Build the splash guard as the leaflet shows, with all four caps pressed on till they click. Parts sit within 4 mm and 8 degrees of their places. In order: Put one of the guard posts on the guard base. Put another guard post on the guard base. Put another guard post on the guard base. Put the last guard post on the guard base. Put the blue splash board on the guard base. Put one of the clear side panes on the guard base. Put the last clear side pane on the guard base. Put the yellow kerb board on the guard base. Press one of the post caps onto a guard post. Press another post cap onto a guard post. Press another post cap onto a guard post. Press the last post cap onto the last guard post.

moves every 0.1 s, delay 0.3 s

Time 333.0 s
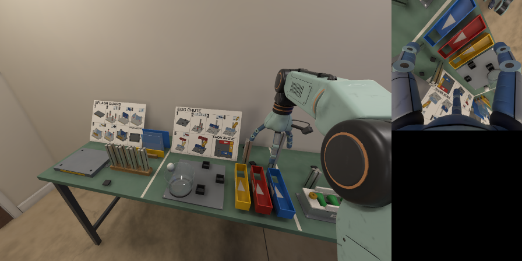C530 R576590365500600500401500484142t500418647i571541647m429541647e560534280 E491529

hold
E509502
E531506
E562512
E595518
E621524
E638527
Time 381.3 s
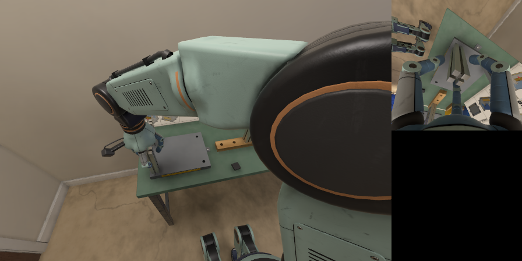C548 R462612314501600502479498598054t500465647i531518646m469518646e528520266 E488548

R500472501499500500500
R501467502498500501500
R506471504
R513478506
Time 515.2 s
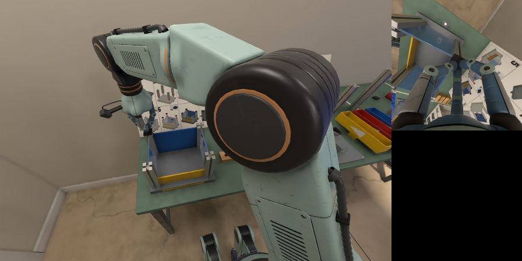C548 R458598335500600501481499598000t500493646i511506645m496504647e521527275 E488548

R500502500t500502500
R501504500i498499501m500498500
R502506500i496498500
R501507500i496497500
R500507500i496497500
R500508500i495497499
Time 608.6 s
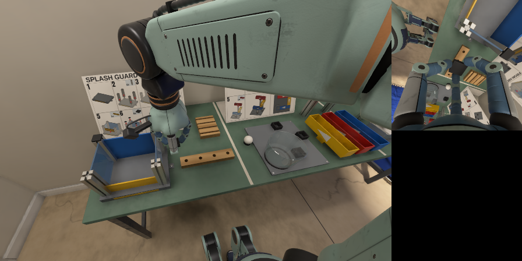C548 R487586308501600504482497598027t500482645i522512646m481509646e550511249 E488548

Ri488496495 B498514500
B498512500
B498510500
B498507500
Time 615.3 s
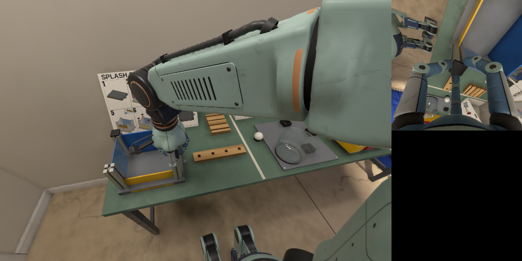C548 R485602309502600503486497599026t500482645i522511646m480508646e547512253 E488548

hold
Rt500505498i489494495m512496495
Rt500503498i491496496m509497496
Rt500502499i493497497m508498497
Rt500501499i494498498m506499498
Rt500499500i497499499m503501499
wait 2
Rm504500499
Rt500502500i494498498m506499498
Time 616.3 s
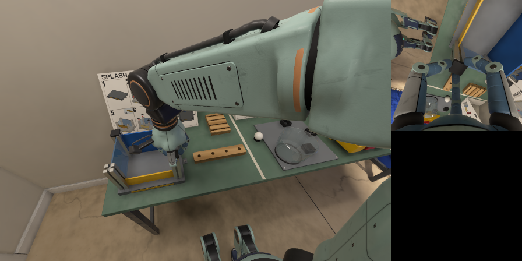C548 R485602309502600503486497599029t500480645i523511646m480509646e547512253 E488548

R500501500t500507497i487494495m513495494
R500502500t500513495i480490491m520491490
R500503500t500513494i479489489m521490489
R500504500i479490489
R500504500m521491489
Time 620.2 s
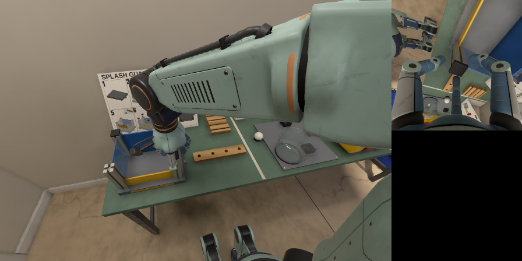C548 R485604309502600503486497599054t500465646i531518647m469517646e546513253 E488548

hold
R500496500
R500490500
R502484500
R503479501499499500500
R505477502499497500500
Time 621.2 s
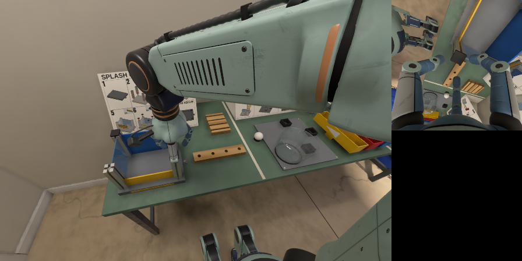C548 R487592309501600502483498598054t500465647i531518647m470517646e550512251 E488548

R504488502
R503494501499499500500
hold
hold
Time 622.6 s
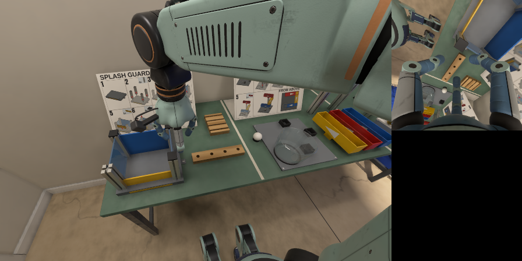C548 R490585311500600500477500597054t500465647i531518647m470517646e551511250 E488548

B502483499
B503481499
B503480500
B503478500
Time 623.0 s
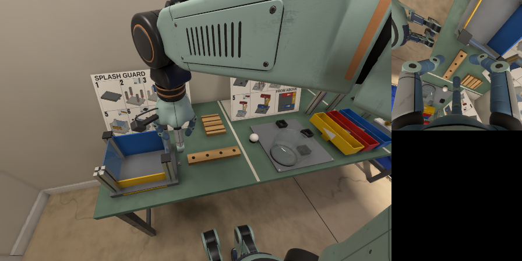C548 R490584311500600500477500597054t500465647i531518647m470517646e552511250 E488548

B503476500
B504475500
B504473500
B504472499
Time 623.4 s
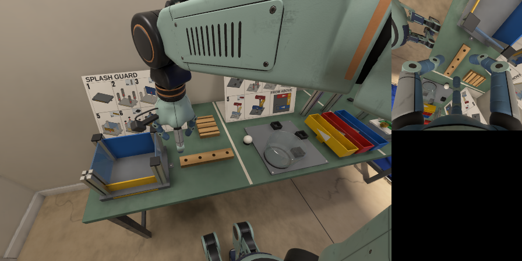C548 R490584311500600500477500597054t500465647i531518647m470517646e552511250 E488548

B504470499
B504469500
B504468500
B505466499
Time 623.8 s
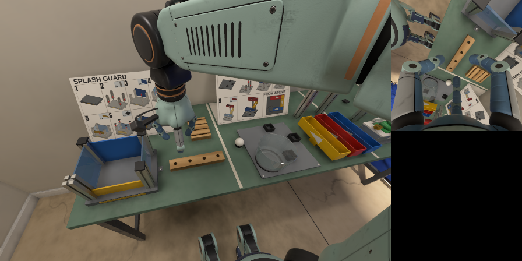C548 R490584311500600500477500597054t500465647i531518647m470517646e552511250 E488548

B505465499
B505465500
B505464500
B505463499
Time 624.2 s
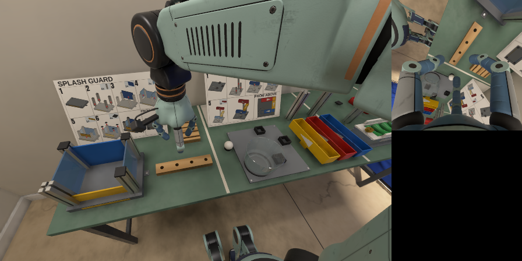C548 R490584311500600500477500597054t500465647i531518647m470517646e552511251 E488548

B505462499
B506461500
B506460500
B506460499
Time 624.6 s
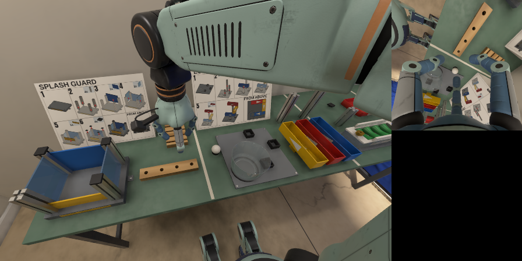C548 R490584311500600500477500597054t500465647i531518647m470517646e553511250 E488548

B505460499
B505460499
B506460500
B506459500
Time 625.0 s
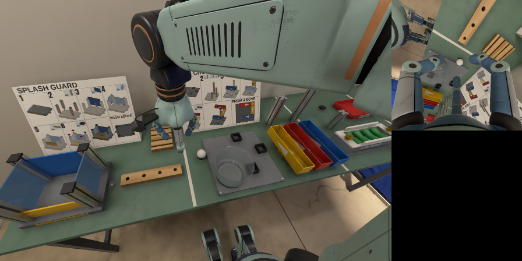C548 R490584311500600500477500597054t500465647i531518647m470517646e552511250 E488548

B506459500
B505460499
B505461499
B505460499
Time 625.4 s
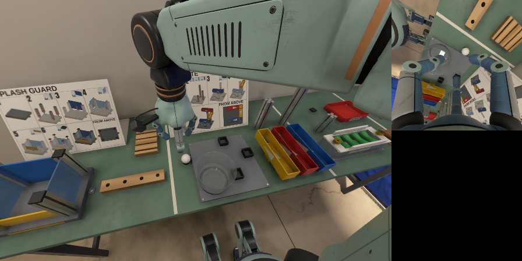C548 R490585311500600500477500597054t500465647i531518647m470517646e553511250 E488548

B506461500
B506461500
B505463499
B505464499
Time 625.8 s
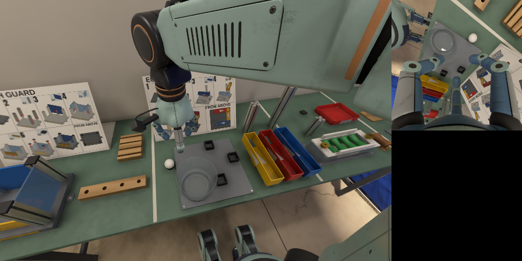C548 R490584311500600500477500597054t500465647i531518647m470517646e553511251 E488548

B505464500
B505465500
B505466499
B505467499
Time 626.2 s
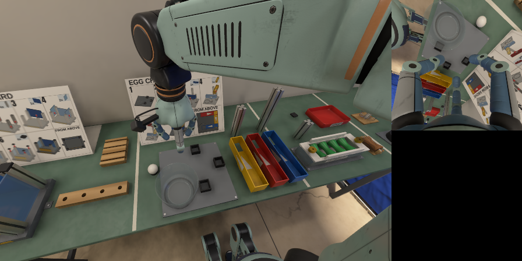C548 R490584311500600500477500597054t500465647i531518647m470517646e552511251 E488548

B504469500
B504470500
B504472500
B504473499
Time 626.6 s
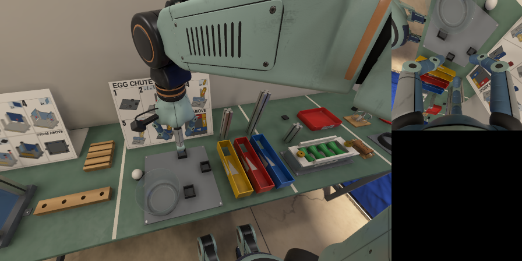C548 R490584311500600500477500597054t500465647i531518647m470517646e552511250 E488548

B503474499
B503476500
B503477500
B503479500
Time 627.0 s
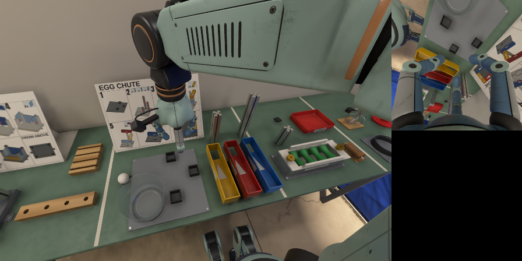C548 R490585311500600500477500597054t500465647i531518647m470517646e552511250 E488548

B503482500
B503484500
B502485499
B502486499
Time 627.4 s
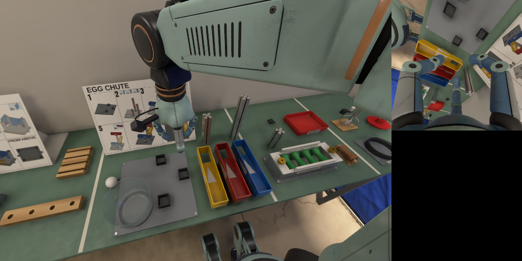C548 R490585311500600500477500597054t500465647i531518647m470517646e551511250 E488548

B501488500
B501491500
B501493500
B501495500
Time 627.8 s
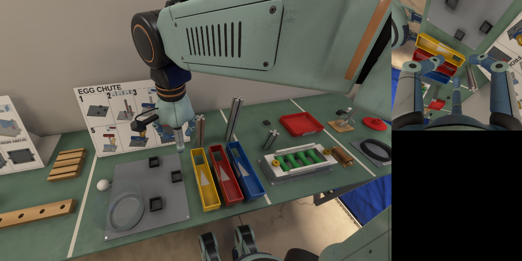C548 R490584311500600500477500597054t500465647i531518647m470517646e551511250 E488548

B501497500
hold
hold
hold
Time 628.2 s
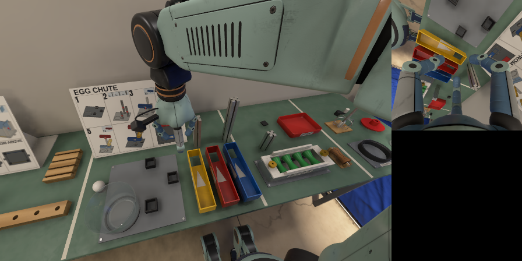C548 R490585311500600500477500597054t500465647i531518647m470517646e550511250 E488548

hold
R510500502
R520500505500499500500
R531500508
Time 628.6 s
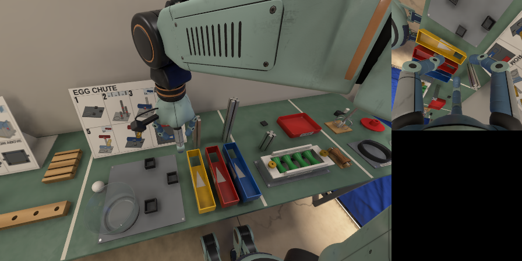C548 R490584311500600500477500597054t500465647i531518647m470517646e551511250 E488548

R539499510500498500500
R543499511
R543499512500498499500
R542500512500498499500
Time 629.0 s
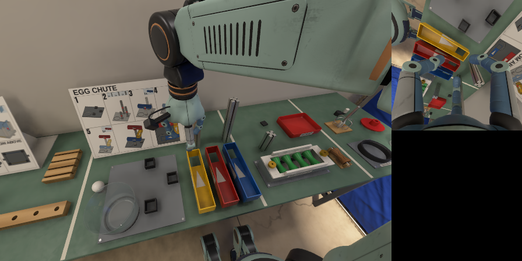C548 R500585313500600500476500597054t500465647i531518647m470517646e554510245 E488548

R542499512
R544499512501498499500
R543501512
R544502512500498499500
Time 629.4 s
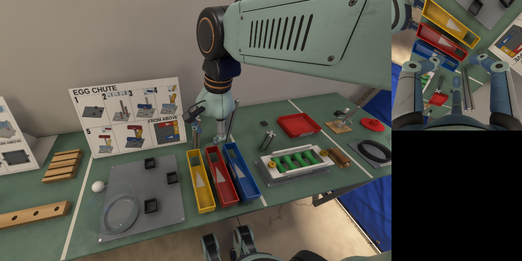C548 R519584319499600499473500596054t500465647i531518647m470517646e555510240 E488548

R544502512500498499500
R542502515500498499500
R541503520500498499500
R538505526500497499500
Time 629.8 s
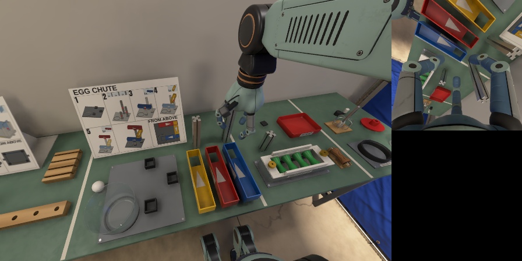C548 R538585323499600499470500595054t500465647i531518647m470517646e552510239 E488548

R534506529501497499500
R532507531501497499500
R533507533500497499500
R533506533500497499500
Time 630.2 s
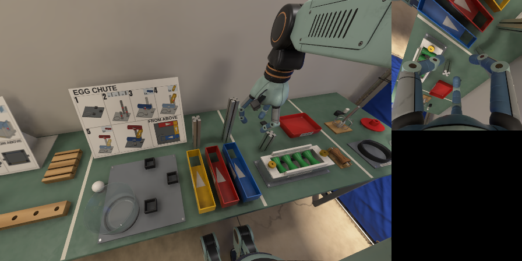C548 R555586333499600499467500594054t500465647i531518647m470517646e551511249 E488548

R533507533501497499500
R531508533501496499500
R529508533501496499500
R529508532501497499500
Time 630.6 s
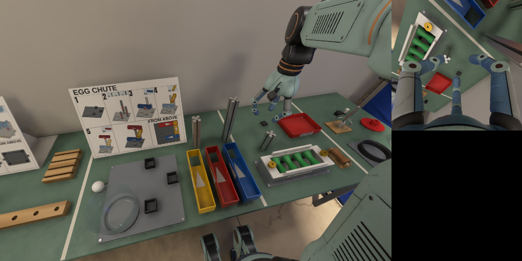C548 R570589347499600499462501593054t500465647i531518647m470517646e554516265 E488548

R530510532500497500500
R528513530500497500500
R524517529501497499500
R516522527501497499500
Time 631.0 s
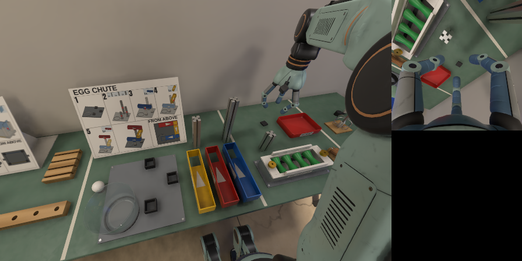C548 R583592361500600499457501590054t500465647i531518647m470517646e561523280 E488548

R510528526501497500500
R508533525501497500500
R507538524
R504540519501498500500
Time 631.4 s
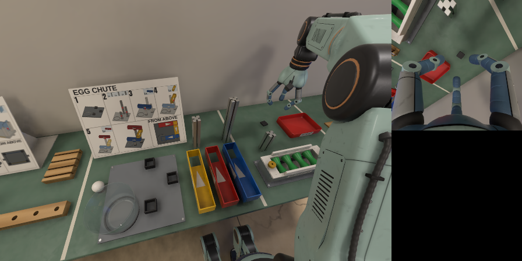C548 R592601373500600499453501588054t500465647i531518647m470517646e566533293 E488548

R502541515
R501542510
R500540506
R499533503
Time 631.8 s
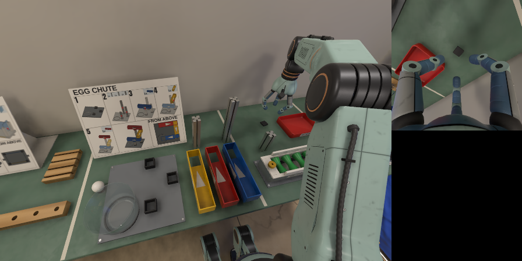C548 R595617383500600499450500587054t500465647i531518647m470517646e569543302 E488548

R499521502
R500513500
R500506500
R500502500
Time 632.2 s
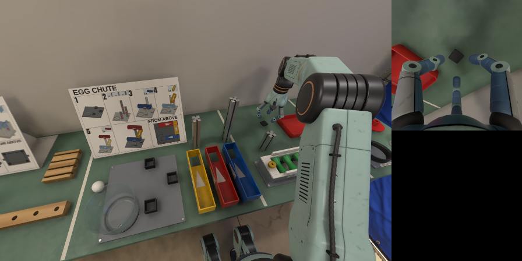C548 R595633385500600500450500587054t500465647i531518647m470517646e570548305 E488548

R500501500
hold
hold
hold
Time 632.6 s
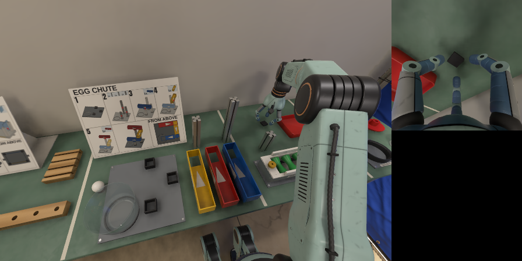C548 R595636385500600500450500587054t500465647i531518647m470517646e570548306 E488548

R500501500500501500500
R499503500500504500500
R500506500500506500500
R500507500500507500500
R500507500500507500500
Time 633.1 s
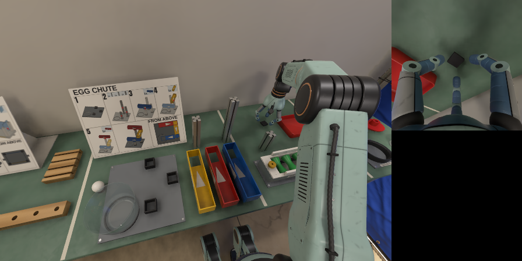C548 R594636385500600500452500588054t500465647i531518647m470517646e570548306 E488548

R500508500500506500500
R500509499500504500500
R500508499
R500506500
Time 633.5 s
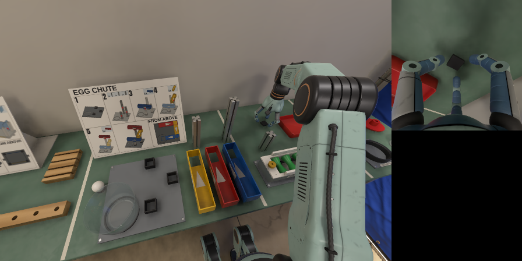C548 R595639385500600500461500592054t500465647i531518647m470517646e570549307 E488548

R500504500
R500502500
hold
hold
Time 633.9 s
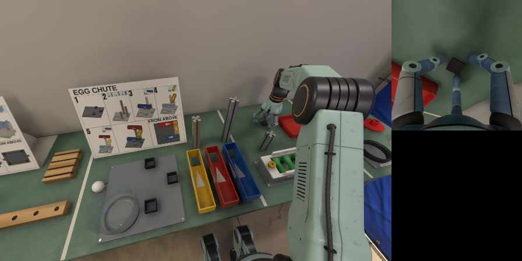C548 R595642385500600500463500593054t500465647i531518647m470517646e570550307 E488548

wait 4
Rt500505500i495497500m504498500
hold
Rt500505500m504498500
Rt500505500i495497500m504498500
Rt500505500i495497500m504498500
Rt500505500i495497500m504498500
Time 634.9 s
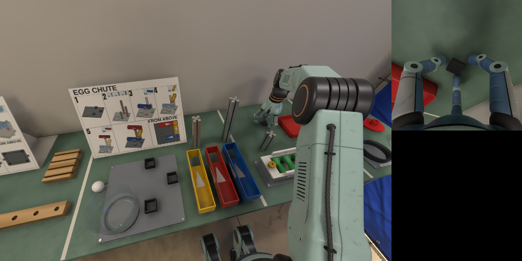C548 R595642385500600500462500593046t500469647i527515647m473516646e570550307 E488548

Rt500505500i495497500m504498500
Rt500505500i495497500m504498500
Rt500501500i499499500m500499500
Rt500504498i494497497m505497498
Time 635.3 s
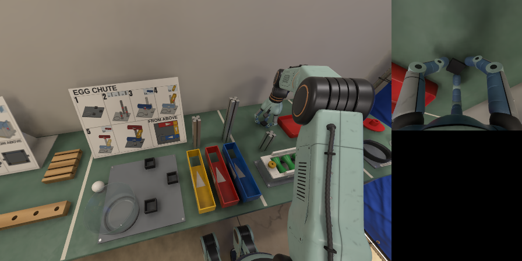C548 R595642385500600500462500593035t500475647i522513647m477514646e570550307 E488548

Rt500507497i490494495m510494496
Rt500510495i487493493m513493494
Rt500509496i488493494
hold
